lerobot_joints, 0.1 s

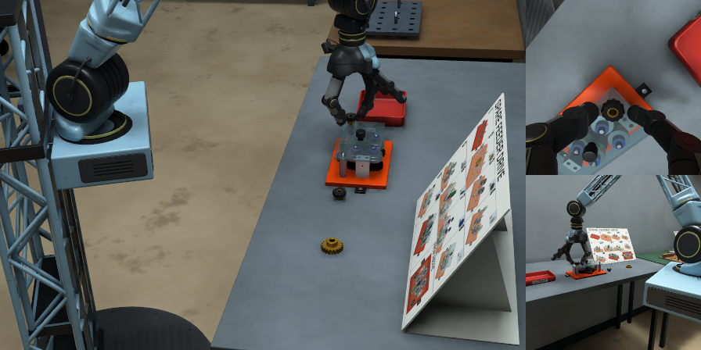R joints 28 30 40 114 -27 45 4, 645 34 96, 0 0 -100, 92 39 0, 35, tips 0 -30 176, 30 124 157, 0 28 178, -30 125 157. Torso joints 472. Camera 207 -1664 949, 11 86 -50, 99 -15 -5
{"j1.pos": 28.2, "j2.pos": 29.9, "j3.pos": 39.6, "j4.pos": 113.9, "j5.pos": -26.8, "j6.pos": 45.4, "j7.pos": 3.8, "grip.pos": 23, "thumb_x.pos": 0.0, "thumb_y.pos": -30.5, "thumb_z.pos": 175.7, "index_x.pos": 30.3, "index_y.pos": 124.5, "index_z.pos": 157.1, "middle_x.pos": 0.0, "middle_y.pos": 28.0, "middle_z.pos": 178.2, "ring_x.pos": -30.3, "ring_y.pos": 124.6, "ring_z.pos": 157.0, "t1.pos": 472.3}

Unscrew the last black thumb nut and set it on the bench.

{"j1.pos": 24.4, "j2.pos": 28.1, "j3.pos": 34.1, "j4.pos": 113.9, "j5.pos": -22.0, "j6.pos": 44.1, "j7.pos": 24.0, "grip.pos": 23, "thumb_x.pos": 0.0, "thumb_y.pos": -30.6, "thumb_z.pos": 175.7, "index_x.pos": 30.3, "index_y.pos": 124.5, "index_z.pos": 157.0, "middle_x.pos": 0.0, "middle_y.pos": 28.2, "middle_z.pos": 178.3, "ring_x.pos": -30.3, "ring_y.pos": 124.5, "ring_z.pos": 157.1, "t1.pos": 471.4}
